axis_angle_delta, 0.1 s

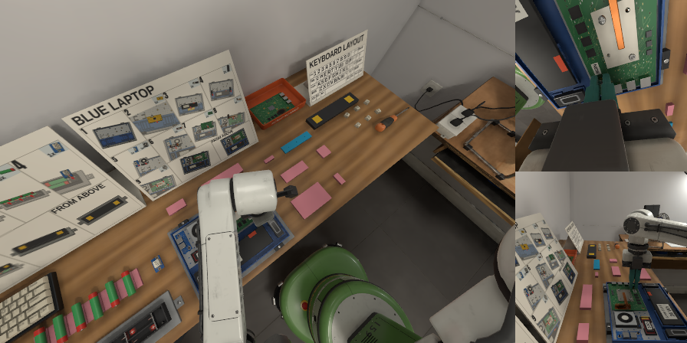R 559 117 42, 0 0 -100, 99 -12 0, 7. Base. Head -35 68. Camera 489 162 569, 31 -22 -93, -57 -82 0

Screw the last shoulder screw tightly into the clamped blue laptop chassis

position: 0.0 0.0 0.0; rotation: 0.00 0.00 -1.00 29.0; gripper: 0.0
base: 0.0 0.0 0.0
